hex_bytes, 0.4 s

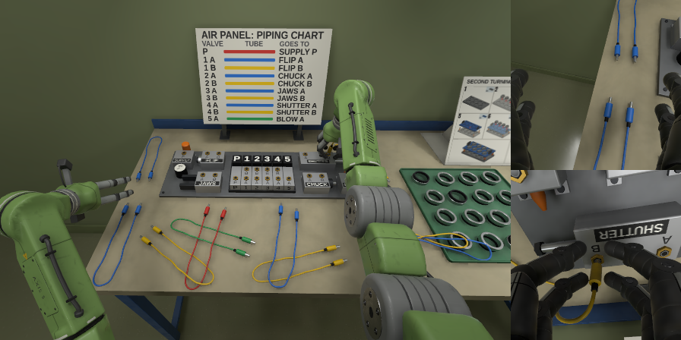R 255 560 630, 4 96 27, -99 0 14, 16, tips 18 -16 147, 18 16 146, -18 16 146, -18 -16 146. L -419 517 425, -15 64 75, 98 0 20, 126, tips 18 74 147, 18 -74 147, -18 -74 147, -18 74 147. Base. Head 0 46. Camera 637, 0 72 70, 100 0 0

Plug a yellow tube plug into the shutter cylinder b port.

7FD8067FC800800800F158008398008007CB8018007CA8048008327FF800800800800800800000800800800800800800800800800800800800800800800800800
